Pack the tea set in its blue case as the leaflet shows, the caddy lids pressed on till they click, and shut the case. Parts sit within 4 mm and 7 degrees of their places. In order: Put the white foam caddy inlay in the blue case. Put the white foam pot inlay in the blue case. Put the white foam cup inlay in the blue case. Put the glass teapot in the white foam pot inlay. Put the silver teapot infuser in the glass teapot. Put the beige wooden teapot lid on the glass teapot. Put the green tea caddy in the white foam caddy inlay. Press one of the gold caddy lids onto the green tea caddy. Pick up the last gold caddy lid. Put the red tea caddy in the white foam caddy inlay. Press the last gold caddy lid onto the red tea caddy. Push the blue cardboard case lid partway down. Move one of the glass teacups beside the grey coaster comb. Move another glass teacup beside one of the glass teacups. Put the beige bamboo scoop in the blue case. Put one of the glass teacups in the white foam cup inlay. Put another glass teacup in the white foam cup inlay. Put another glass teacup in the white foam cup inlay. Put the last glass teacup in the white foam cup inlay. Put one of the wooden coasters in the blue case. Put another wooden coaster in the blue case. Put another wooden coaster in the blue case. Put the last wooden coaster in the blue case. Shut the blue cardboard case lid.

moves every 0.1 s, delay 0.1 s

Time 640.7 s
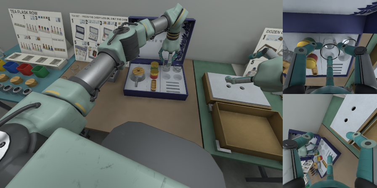C552 R596569323516563576484578439095t500444647i549528647m452528647e638524232 L542605389503600505590495543045t500531646i527485646m474485646e487550338 E522552

L498500498
L497502498
L497504498
L497505498
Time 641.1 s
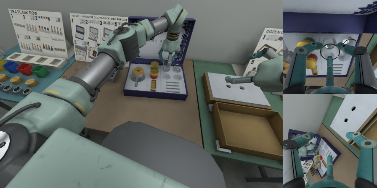C552 R596569323516563576484578439095t500444647i549528647m452528647e638524232 L542606389503600505590495543045t500531647i526485646m474485646e487550338 E522552

L498506498
L498506498
L498506498
L498505498
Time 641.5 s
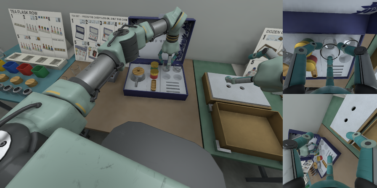C552 R596569323516563576484578439095t500444647i549528647m452528647e638524232 L542608389503600505590495543045t500531647i526485646m474485646e487552338 E522552

L498506498
L498506498
L498506498
L498506498
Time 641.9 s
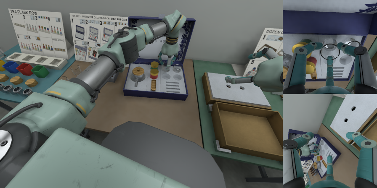C552 R596569323516563576484578439095t500444647i549528647m452528647e638524232 L542611389503600505590495543045t500531647i526485646m474485646e486553339 E522552

L498506498
L498506498
L498505498
L499504498
